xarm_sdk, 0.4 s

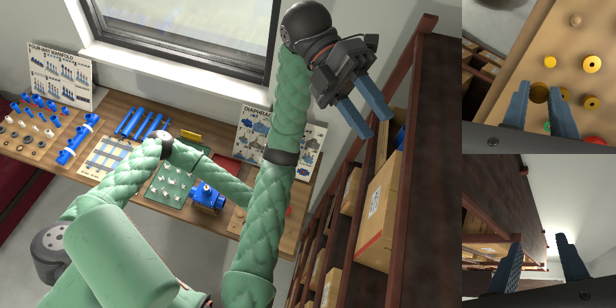R 423 -308 1090, -63 -76 -13, 4 -20 98, 40. L 577 -161 56, 0 1 -100, 91 41 0, 23. Base. Camera 46 -250 1482, 49 23 -84, 44 -90 1
right.set_servo_cartesian([423.3, -308.1, 1090.3, 97.5, 8.8, -38.5])
right.set_gripper_position(313)
left.set_servo_cartesian([577.1, -160.5, 55.5, 179.9, -0.6, 114.3])
left.set_gripper_position(180)
base.move(0.0, 0.0, 0.0)

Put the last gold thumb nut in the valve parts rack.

right.set_servo_cartesian([422.6, -308.7, 1090.3, 97.5, 8.7, -38.5])
left.set_servo_cartesian([579.3, -185.7, 19.0, 179.8, 0.0, 103.3])
left.set_gripper_position(114)
base.move(0.0, -0.1, 0.0)
